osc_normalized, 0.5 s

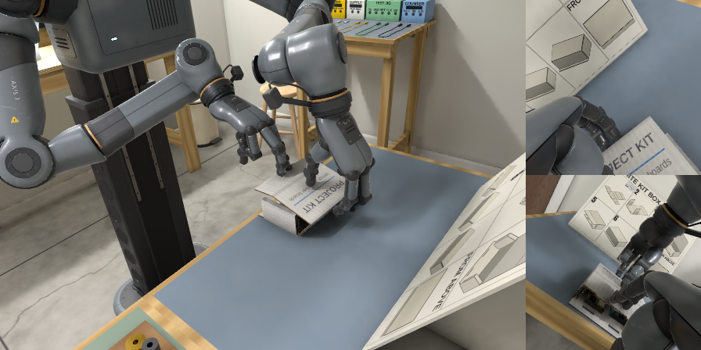R 441 -10 63, 18 -1 -98, 98 -5 18, 93, tips 16 -9 123, 28 99 126, 6 103 124, -13 40 67. L 592 -19 56, -36 2 -93, -93 5 36, 51, tips 17 -13 123, 27 -80 125, 6 -80 125, -13 -40 67. Base. Camera 884 -459 418, -60 61 -52, 74 66 -8

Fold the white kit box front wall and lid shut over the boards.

[-0.002, 0.001, -0.069, -0.012, -0.014, 0.000, -0.96, 0.000, 0.000, 0.000, -0.003, -0.008, 0.002, 0.000, -0.008, -0.001, 0.000, 0.000, 0.000, 0.000, 0.000, 0.000, 0.000, 0.000, 0.000, -0.02, 0.005, -0.006, 0.001, 0.000, 0.000, 0.000, 0.000, 0.000, 0.000, 0.000, 0.000, 0.000, 0.000, 0.000, 0.000]
